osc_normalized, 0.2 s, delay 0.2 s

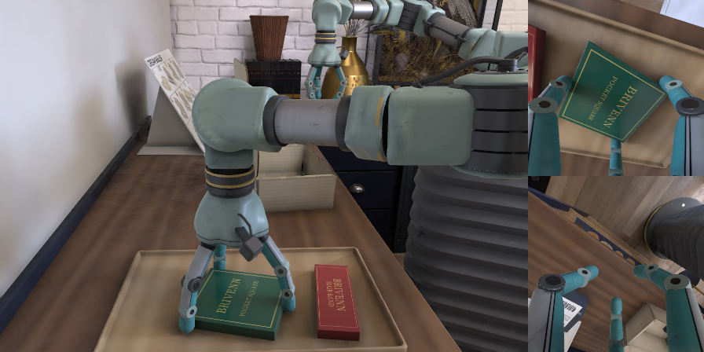R 526 -216 156, 0 0 -100, -58 82 0, 59, tips 0 -37 146, 33 19 147, -32 19 146. L 388 586 23, 0 0 -100, 29 96 0, 135, tips 0 76 148, 65 -37 148, -65 -38 148. Base. Camera 142 1026 370, 39 -86 -34, -91 -42 1

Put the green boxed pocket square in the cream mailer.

[0.000, 0.000, 0.000, 0.000, 0.000, 0.000, 0.17, 0.000, 0.000, 0.000, 0.000, 0.000, 0.000, 0.000, 0.000, 0.000, -0.025, -0.114, 0.166, -0.001, 0.003, 0.027, -0.69, 0.000, 0.000, 0.000, 0.000, 0.000, 0.000, 0.000, 0.000, 0.000, 0.000, 0.000, 0.000]
